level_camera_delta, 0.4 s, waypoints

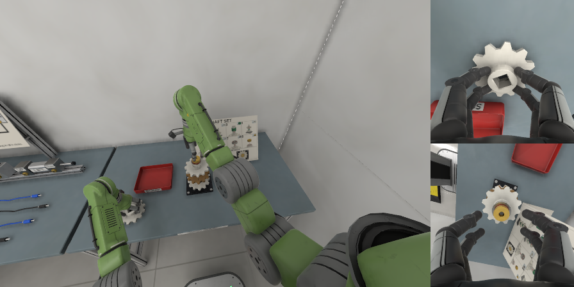R -94 474 460, 0 100 0, -45 1 89, 69, tips 18 -42 147, 18 42 147, -18 42 147, -18 -42 147. L -420 727 300, -2 99 13, -99 1 -17, 38, tips 19 27 145, 18 -27 146, -18 -26 146, -18 27 146. Base. Camera 757, 0 68 73, 100 0 0

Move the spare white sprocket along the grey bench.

R496500499500502500501t500500500i500500500m500500500r500500500 L501474501500500500515t499509501i500492500m500491500r500509500 B500500500
